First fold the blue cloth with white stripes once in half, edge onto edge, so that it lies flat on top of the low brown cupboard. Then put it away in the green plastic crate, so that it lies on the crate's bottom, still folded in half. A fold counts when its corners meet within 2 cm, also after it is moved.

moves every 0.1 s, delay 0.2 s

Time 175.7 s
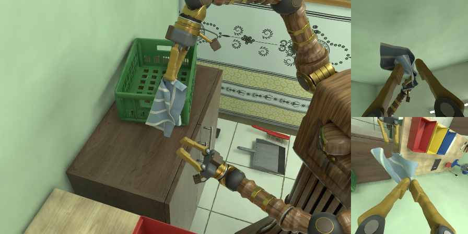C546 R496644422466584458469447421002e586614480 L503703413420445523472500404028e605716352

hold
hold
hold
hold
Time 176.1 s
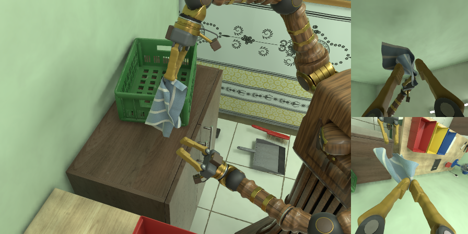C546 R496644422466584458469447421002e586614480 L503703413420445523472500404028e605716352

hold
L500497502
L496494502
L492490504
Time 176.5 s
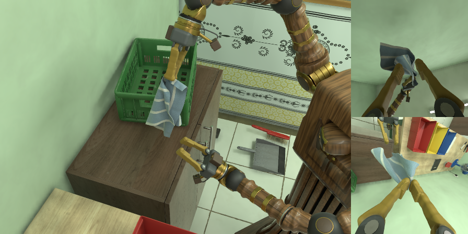C546 R496644422466584458469447421002e586614480 L503703413420445523472500404028e605716353

L490488504
L489486505
L488486505
L488486505
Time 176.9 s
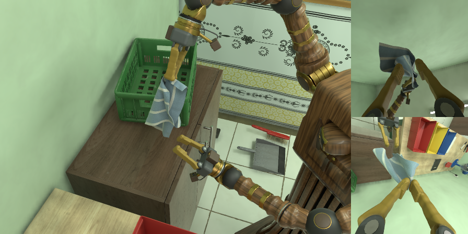C546 R496644422466584458469447421002e586614480 L500701414420445523472500404028e604714355

L488486505
L491487504
L495490503
L499494502
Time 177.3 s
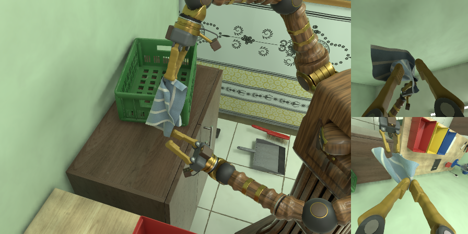C546 R496644422466584458469447421002e586614480 L494696416420445523472500404028e601709362

hold
hold
L505499500500500500486
hold
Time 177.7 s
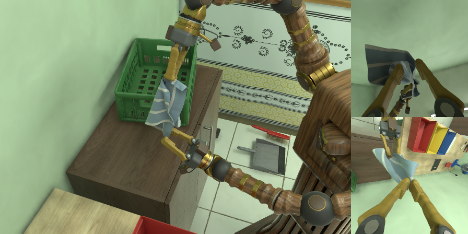C546 R496644422466584458469447421002e586614480 L492694417420445523472500404028e600708364

hold
hold
L504499500500500500486
hold
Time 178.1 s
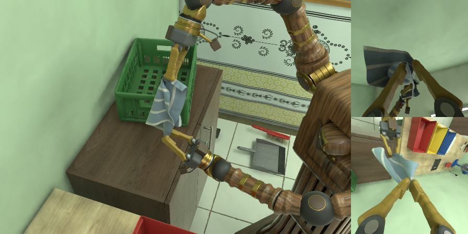C546 R496644422466584458469447421002e586614480 L492694417420445523472500404014e600708364

hold
hold
hold
hold
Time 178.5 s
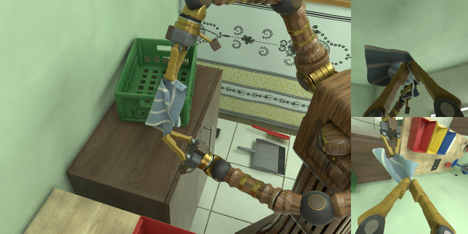C546 R496644422466584458469447421002e586614480 L492694417420445523472500404001e600708364

hold
hold
hold
hold
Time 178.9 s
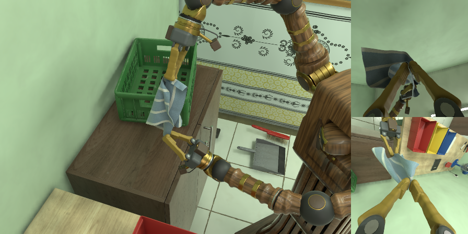C546 R496644422466584458469447421002e586614480 L492694417420445523472500404001e600708364

hold
hold
hold
hold
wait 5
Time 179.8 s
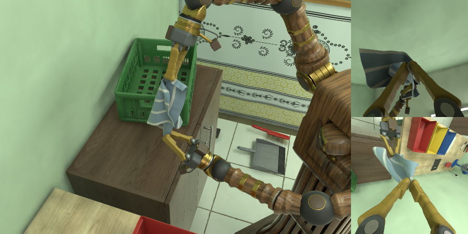C546 R496644422466584458469447421002e586614480 L492694417420445523472500404001e600708364

hold
hold
hold
hold
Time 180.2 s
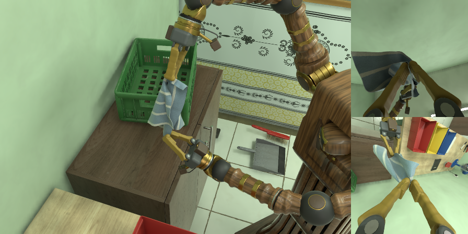C546 R496644422466584458469447421002e586614480 L492694417420445523472500404001e600708364

hold
hold
hold
hold
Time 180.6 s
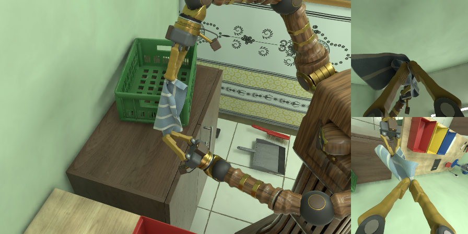C546 R496644422466584458469447421002e586614480 L492694417420445523472500404001e600708364

hold
hold
hold
hold
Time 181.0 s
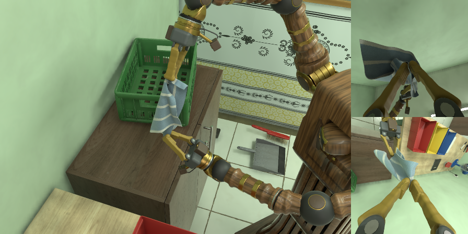C546 R496644422466584458469447421002e586614480 L492694417420445523472500404001e600708364

hold
hold
hold
hold
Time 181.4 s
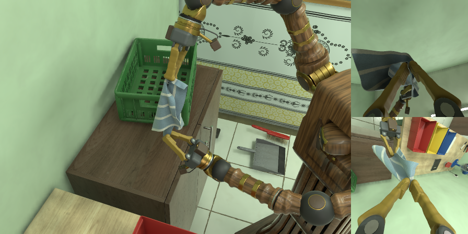C546 R496644422466584458469447421002e586614480 L492694417420445523472500404001e600708364

hold
hold
hold
hold
